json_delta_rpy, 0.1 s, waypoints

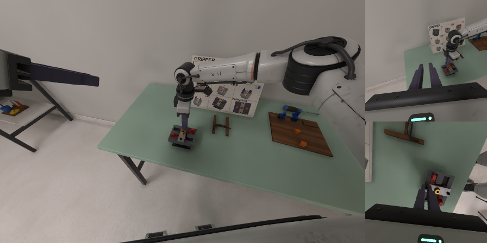R 532 -64 79, -1 0 -100, -96 26 1, 9. L 455 191 377, 69 -43 -58, -53 -85 0, 19. Base. Head -7 48. Camera 149 -9 530, 67 -8 -74, -11 -99 0

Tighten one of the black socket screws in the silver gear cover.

{"right": {"position": {"x": 0.5, "y": -0.4, "z": 0.7}, "rotation": {"roll": 0.0, "pitch": -0.2, "yaw": 0.1}, "grip": 0.13}, "left": {"position": {"x": -0.3, "y": -0.6, "z": -0.6}, "rotation": {"roll": 0.2, "pitch": 0.1, "yaw": 0.1}}, "head": {"pan": 0.1, "tilt": 0.0}}
